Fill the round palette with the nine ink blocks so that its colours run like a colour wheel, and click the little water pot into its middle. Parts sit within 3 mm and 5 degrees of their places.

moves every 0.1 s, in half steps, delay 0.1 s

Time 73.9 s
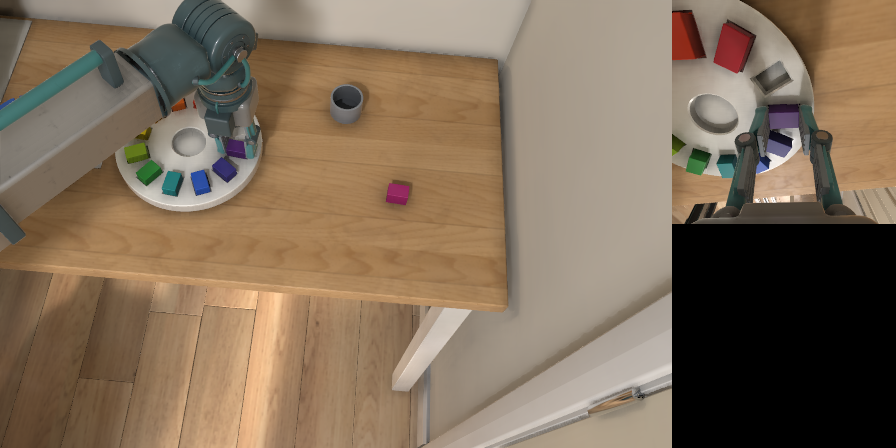C564 R472690372501600500598500481029e455632354

hold
hold
hold
hold
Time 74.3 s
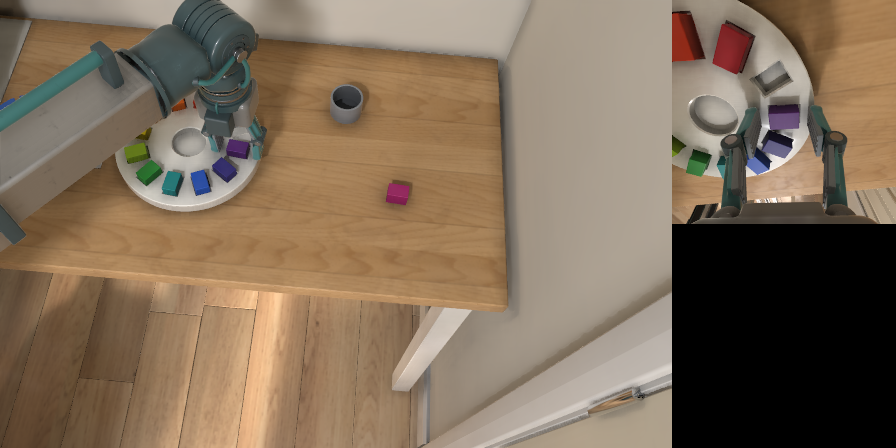C564 R472690372501600500598499480048e455632354

R500498500
R500484500
R507468498
R530456491500498500500
R560456483
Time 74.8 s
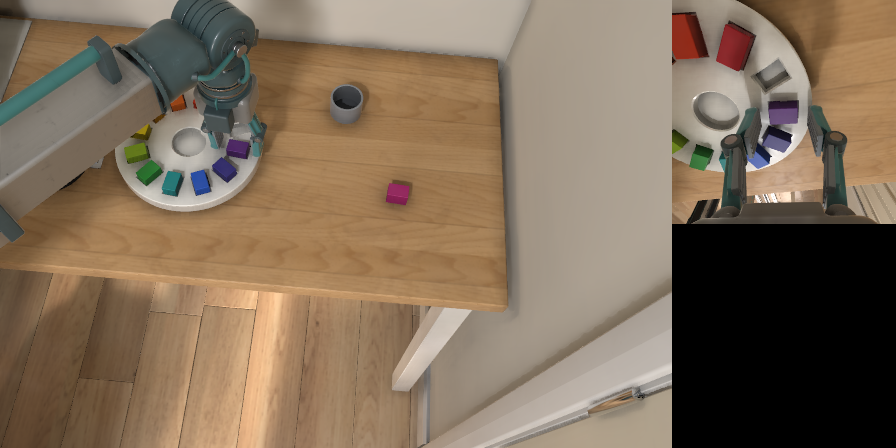C564 R472687372501600500598499480048e455630354

R589464477
R607474472499498502500
R616484469
R621490468
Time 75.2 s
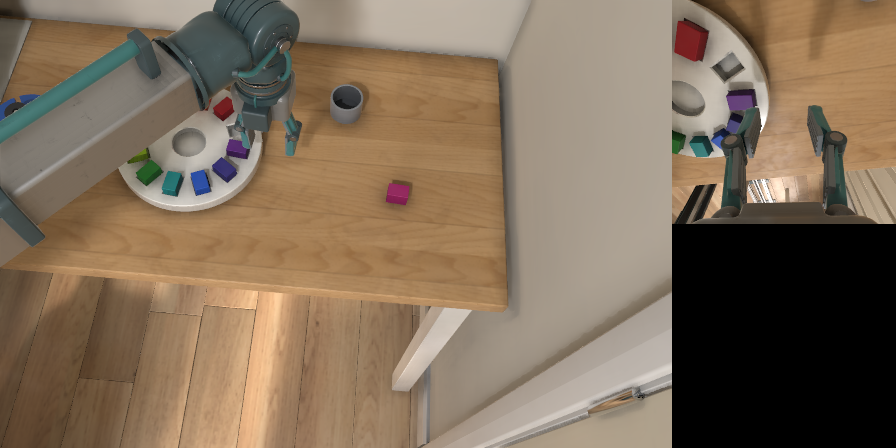C564 R489681367500600500598500481048e471624350

R621496466500498500500
R621500466
R621506466
R621510468498498499500
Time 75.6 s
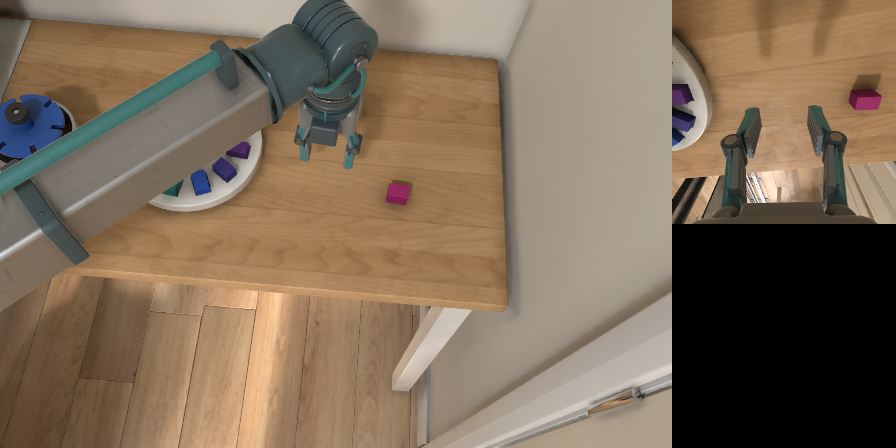C564 R510681362499600500598501482048e490624346

R609516471
R596520473
R574524479
R553524485
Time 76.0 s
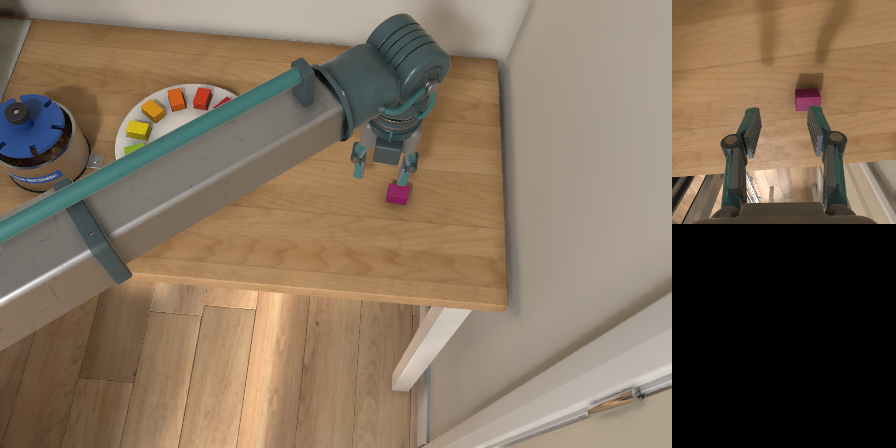C564 R527684357499600500599501483048e507627343

R530518492
hold
R504502499
hold
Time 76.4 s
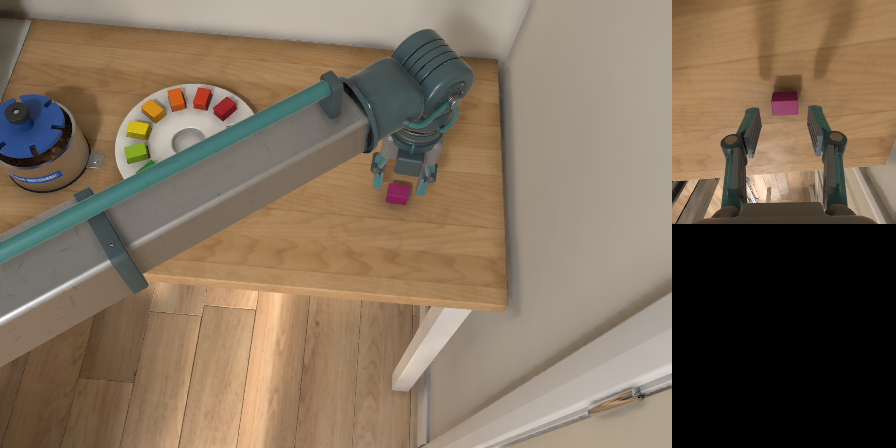C564 R531686356500600500599500483048e510629342

hold
R500520500500498500500
R500536500503496499500
R500540500
R500528500
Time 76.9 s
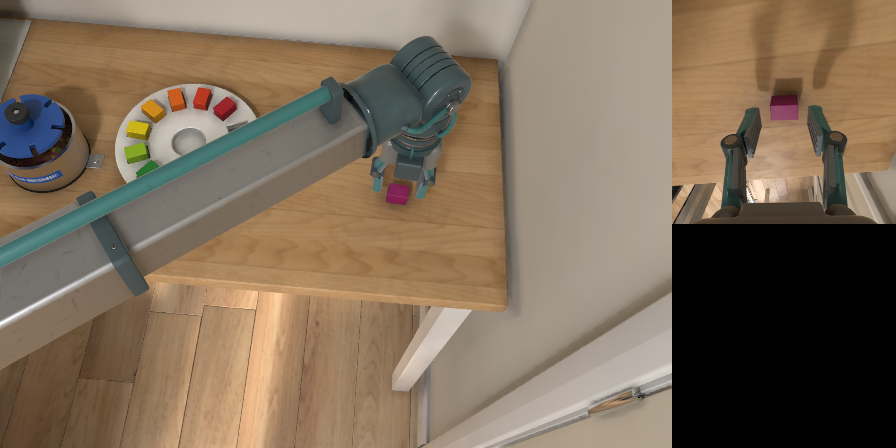C564 R531689356500600500599500484048e510631342

R500514500500500500500
hold
hold
R500500500500500500472
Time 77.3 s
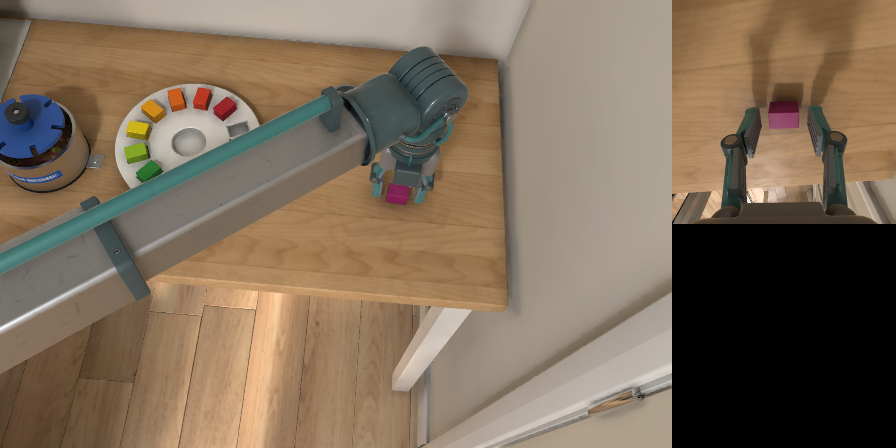C564 R531692356500600500599500485048e510634342

hold
hold
hold
hold
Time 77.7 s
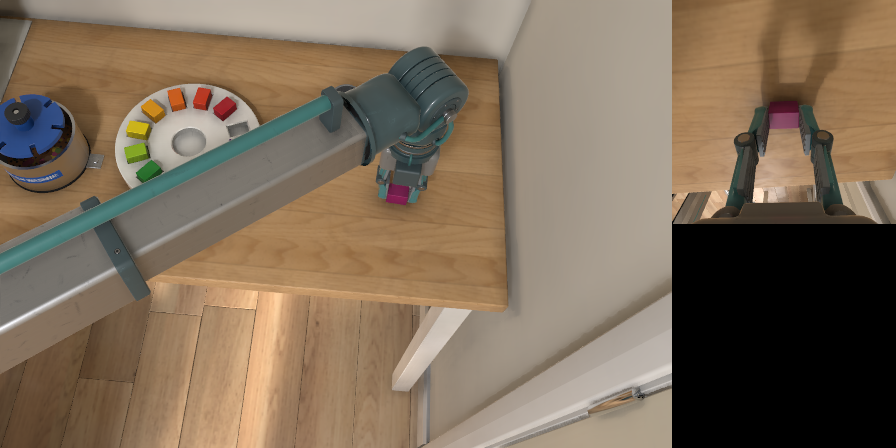C564 R531692356500600500599500485030e510634342

hold
R497490501500498500500
R492474504500496500500
R476456509500492500500
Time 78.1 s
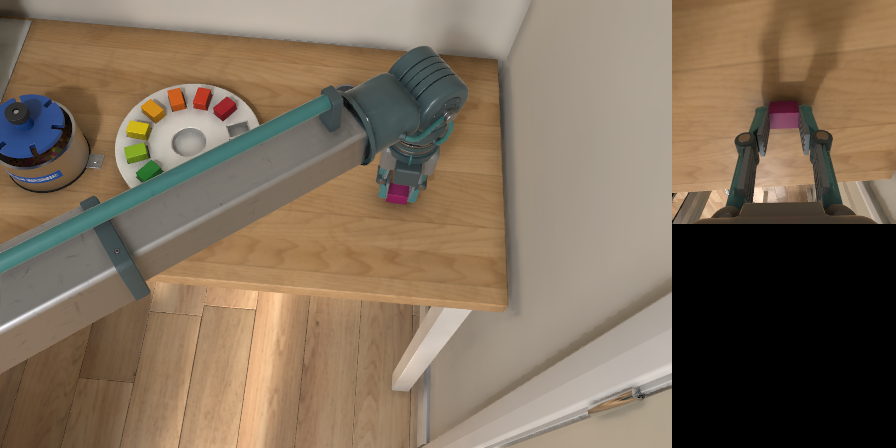C564 R531691356500600500599500485029e510634342

R454444519500486500500
R428442530500480500500
R406448540500476500500
R389460547500474500500
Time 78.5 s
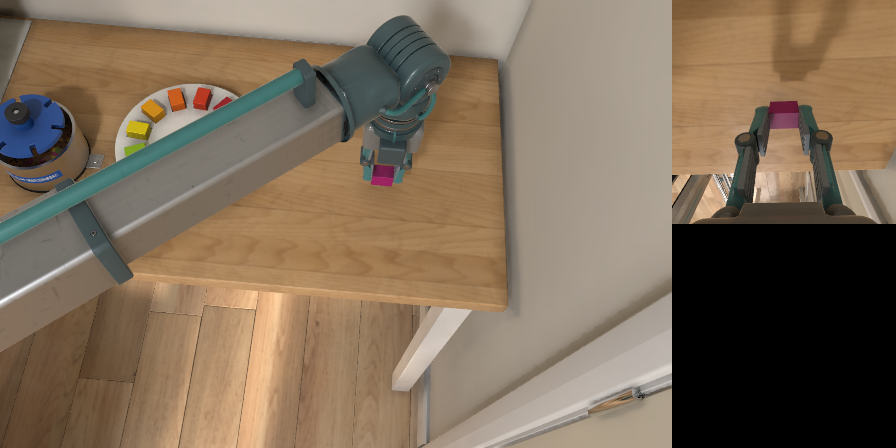C564 R522682360500600501600500494029e504627344

R382474551500474500500
R379484553500474500500
R377492552500474500500
R377498552499472502500
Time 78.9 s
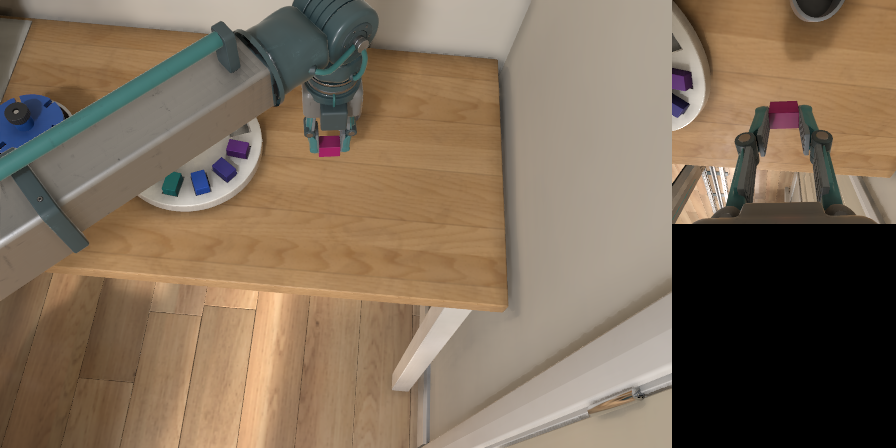C564 R500678369501600500599499511029e481622353

R377506552499472502500
R382512549499474502500
R393518547500478500500
R413522538500480500500
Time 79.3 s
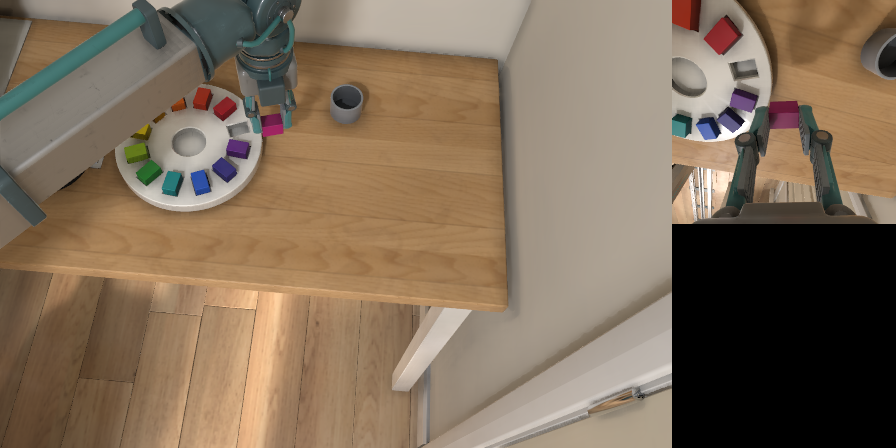C564 R480679378500600500597500526029e463623360

R435524528502484501500
R459522517
R478514510
R491506503500498500500
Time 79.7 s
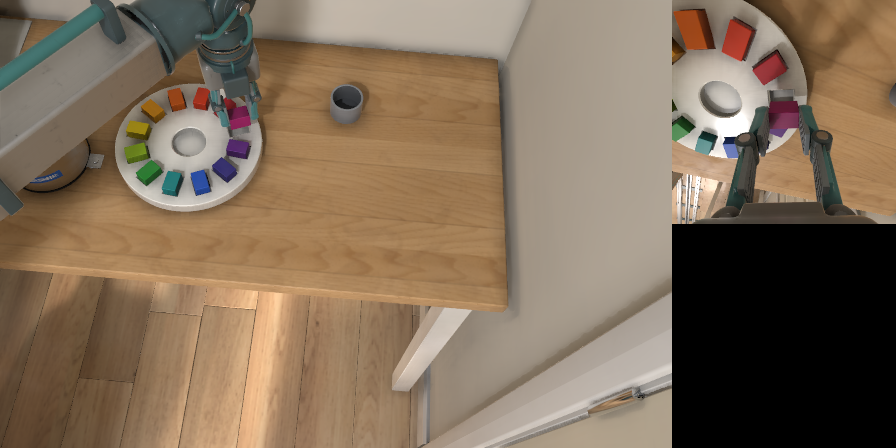C564 R472683382500600501595500533029e455626362

hold
hold
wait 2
R502504501
R502506501
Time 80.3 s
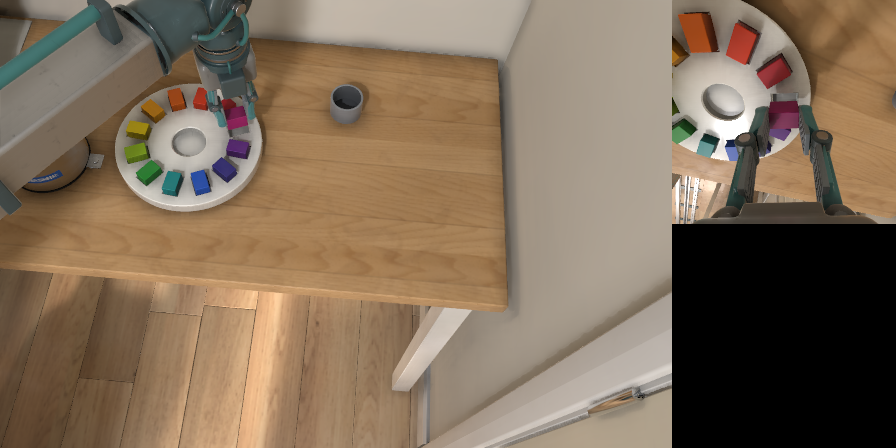C564 R471683382500600500594500533029e455626363

R502508501
R500510500
R500510500
R500510500
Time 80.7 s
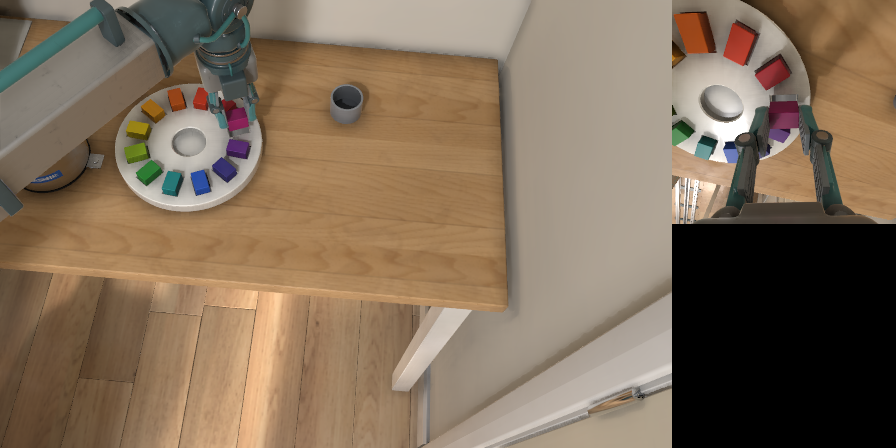C564 R471684382500600500594500533029e455627363

R500510500
R500510500
R500512500
R502512501
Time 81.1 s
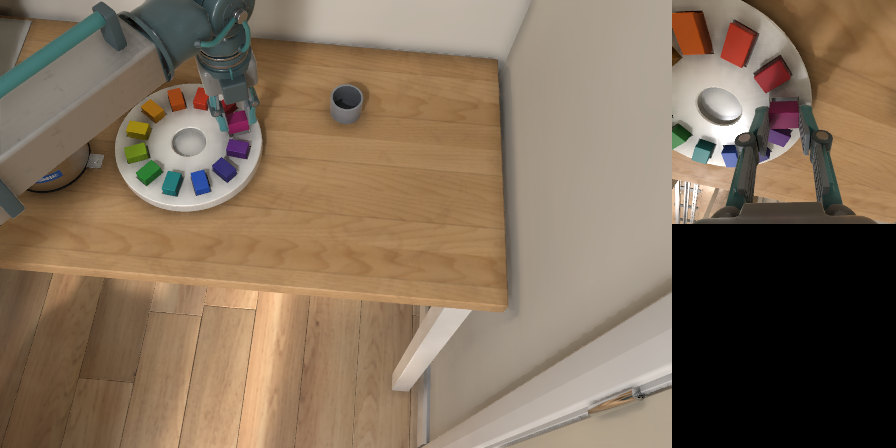C564 R471686382500600500594500533029e455629363

R500514500
R500514500
R500514500
R500512500
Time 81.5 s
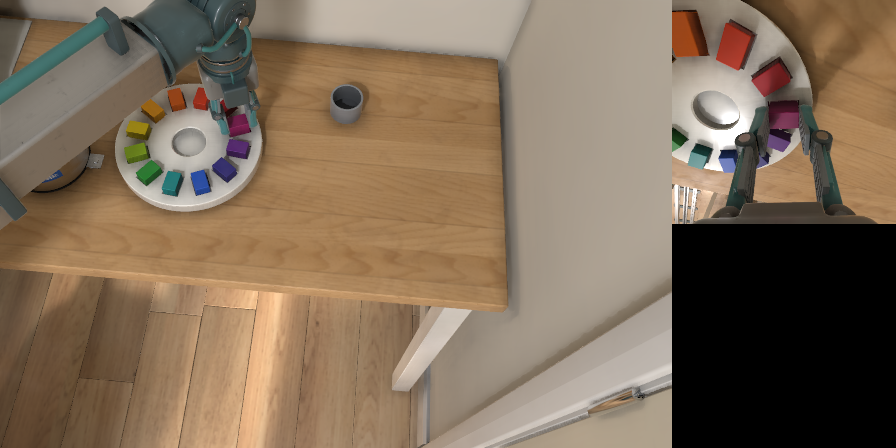C564 R471689382500600500594500533029e455631363

hold
R501504498
hold
hold
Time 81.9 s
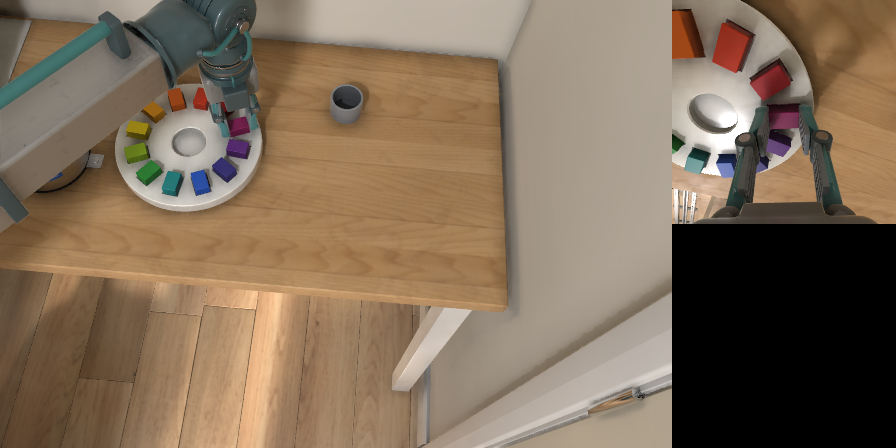C564 R471690382500600501594500533029e455632363

hold
R500502500500500500519
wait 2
R500500500
hold
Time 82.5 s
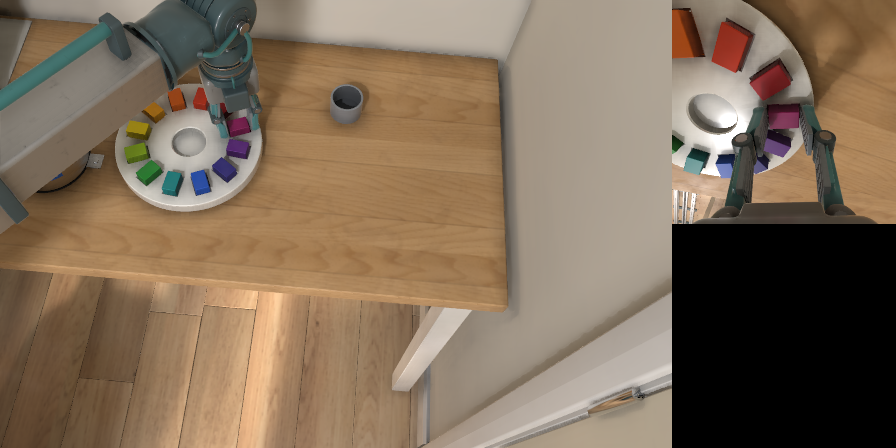C564 R472690382500600501594500533045e455632363

hold
R500496500
R500482500
R506462502500502500500
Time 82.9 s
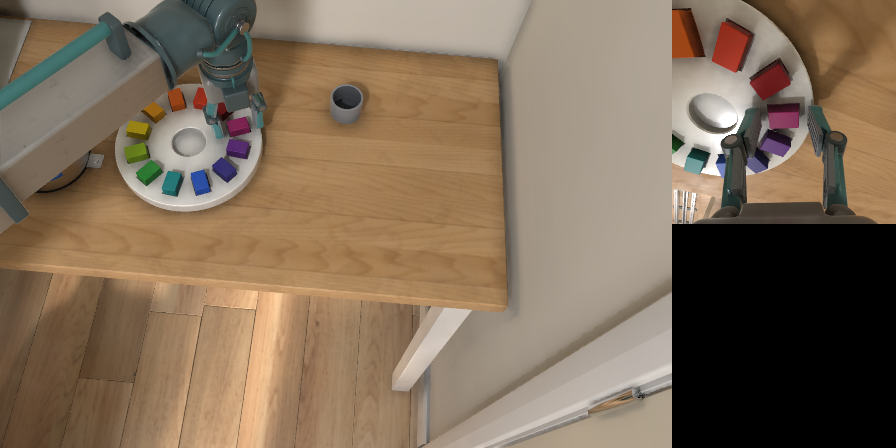C564 R472689382500600501594500533048e455632363

R529446509500504500500
R557440518500506500522
R590448528499506502500
R613462535499506502500
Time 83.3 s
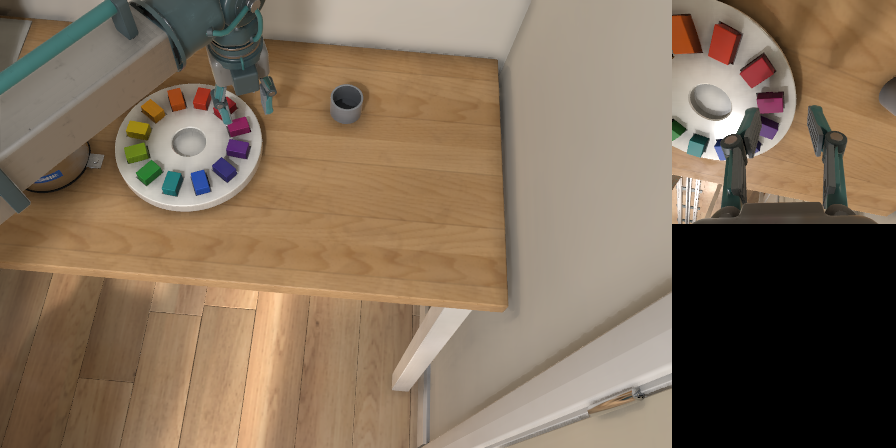C564 R479680384500600500595500530053e462624365

R625480541500508500500
R629494542498508499500
R622510538498508499500
R607520533500506500500
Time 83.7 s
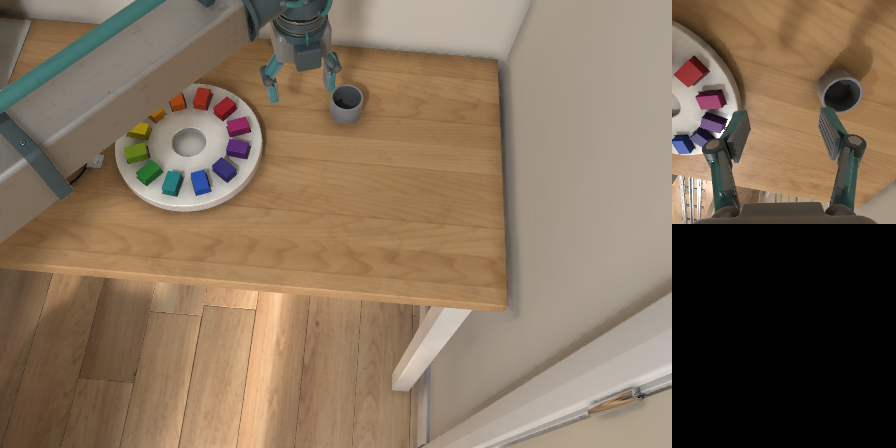C564 R498678390500600500596500527070e478621371

R583526524500506500500
R555528517
R531520509
R513512504
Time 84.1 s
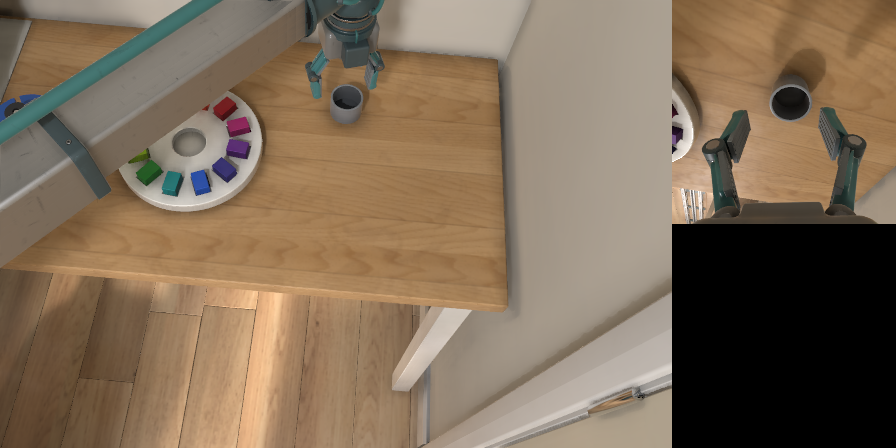C564 R512682394499600500597501524070e494626377

hold
hold
hold
R500518500501500498500
R500534500
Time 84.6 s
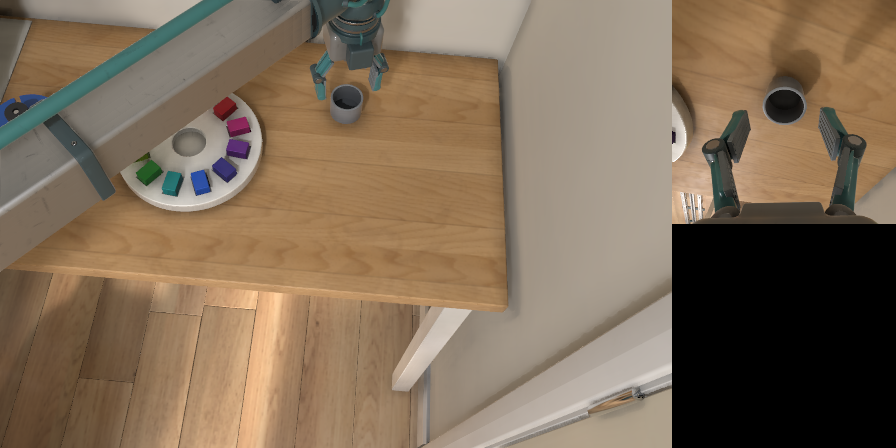C564 R512683394500600500597500524070e494626377

R500544500
R500542500
R500530500
R500520500
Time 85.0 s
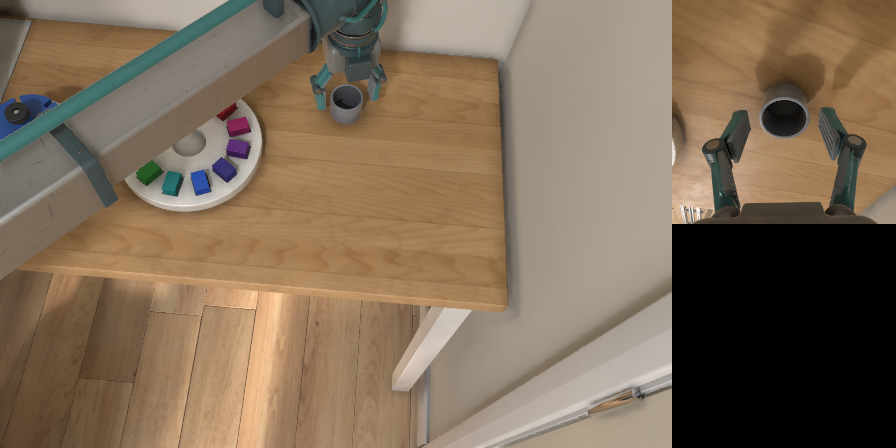C564 R512690394500600500597500524070e494633377

hold
hold
hold
R500500500500500500470
hold
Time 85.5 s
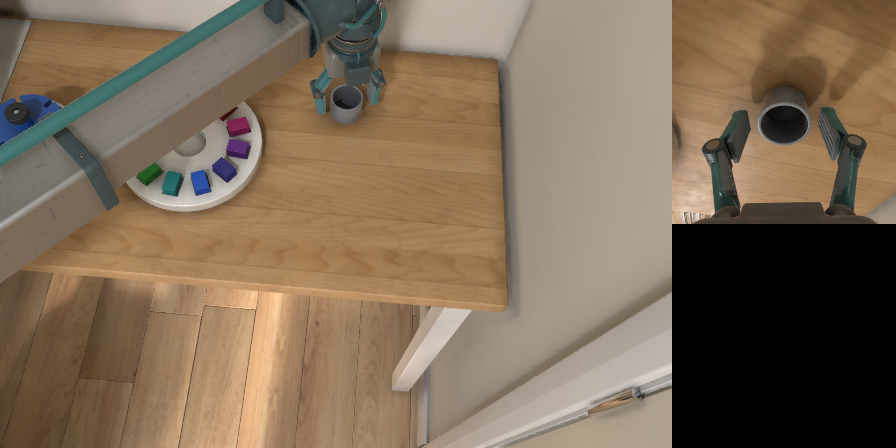C564 R512691394500600500597500524070e494634377

hold
hold
hold
hold
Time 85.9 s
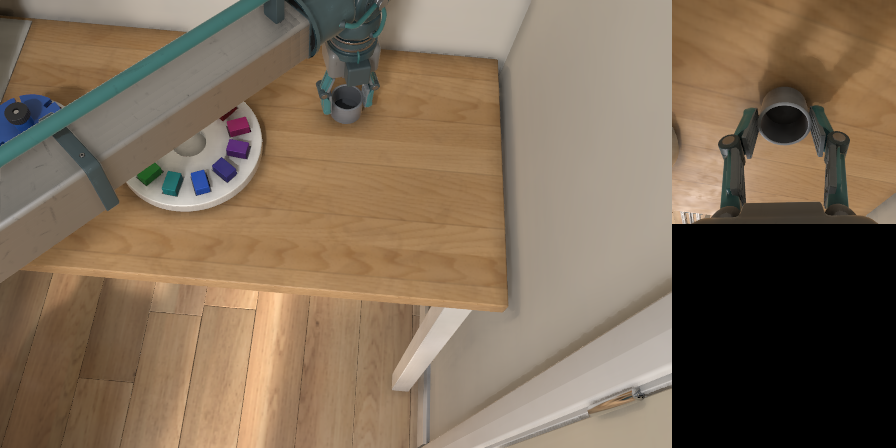C564 R512691394500600500597500524049e494634377

hold
hold
R498490499
R494474498
R479456493
